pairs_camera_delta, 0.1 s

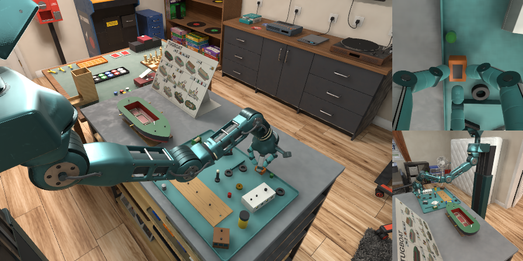R 248 134 966, 0 78 63, -98 13 -16, 27, tips 0 -21 153, 19 11 152, -19 11 152. Base. Camera 1586, 0 -78 -63

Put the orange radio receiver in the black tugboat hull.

position x=+0 y=+0 z=+0 grip=-8 thumb thumb_x=+0 thumb_y=+5 thumb_z=+0 index index_x=-4 index_y=-2 index_z=+0 middle middle_x=+4 middle_y=-2 middle_z=+0 | base forward=+0 left=+0 turn_left=+0.0
